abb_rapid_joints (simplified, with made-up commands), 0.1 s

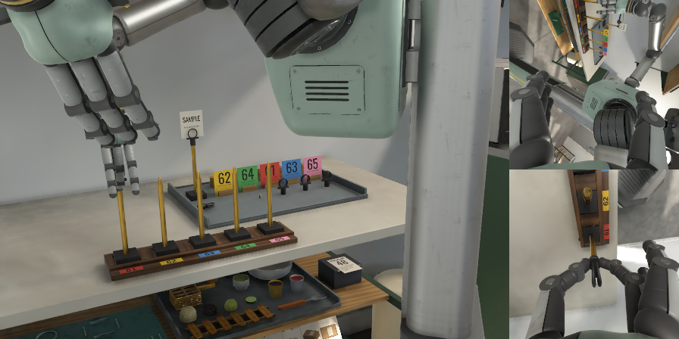R joints 102 23 -117 90 -66 14 26, 554 -120 202, -3 5 -100, -66 75 6, 7, tips 0 -13 143, 23 78 145, 0 13 145, -23 78 145. L joints 56 142 -62 129 -41 84 -132, 205 367 495, 11 -88 -47, 24 -44 87, 126, tips 0 76 145, 23 -74 147, 0 -74 147, -23 -74 147. Torso joints 898. Base. Camera -89 827 527, 32 -91 -27, -95 -32 -3
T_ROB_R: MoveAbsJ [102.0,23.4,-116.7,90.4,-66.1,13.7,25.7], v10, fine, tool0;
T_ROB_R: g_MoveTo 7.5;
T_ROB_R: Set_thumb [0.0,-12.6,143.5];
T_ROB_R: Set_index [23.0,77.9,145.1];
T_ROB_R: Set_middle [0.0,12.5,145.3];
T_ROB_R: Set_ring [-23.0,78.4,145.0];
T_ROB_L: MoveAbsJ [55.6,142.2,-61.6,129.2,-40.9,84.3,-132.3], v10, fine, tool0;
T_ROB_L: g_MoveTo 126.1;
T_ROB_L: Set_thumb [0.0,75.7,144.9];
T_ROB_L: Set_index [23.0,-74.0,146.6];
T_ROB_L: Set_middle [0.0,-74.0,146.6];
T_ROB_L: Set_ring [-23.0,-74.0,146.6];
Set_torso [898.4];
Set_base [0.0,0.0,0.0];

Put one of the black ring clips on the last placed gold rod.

T_ROB_R: MoveAbsJ [101.4,23.0,-117.0,89.7,-65.7,13.5,25.4], v40, fine, tool0;
T_ROB_R: g_MoveTo 0.0;
T_ROB_R: Set_thumb [0.0,15.7,126.4];
T_ROB_R: Set_index [23.0,78.5,144.4];
T_ROB_R: Set_middle [0.0,-30.3,114.9];
T_ROB_R: Set_ring [-23.0,78.8,144.9];
T_ROB_L: MoveAbsJ [55.7,141.9,-61.4,129.1,-40.9,84.3,-132.0], v20, fine, tool0;
T_ROB_L: Set_index [23.0,-74.1,146.5];
T_ROB_L: Set_middle [0.0,-74.1,146.5];
T_ROB_L: Set_ring [-23.0,-74.1,146.5];
Set_base [0.0,-0.1,0.0];
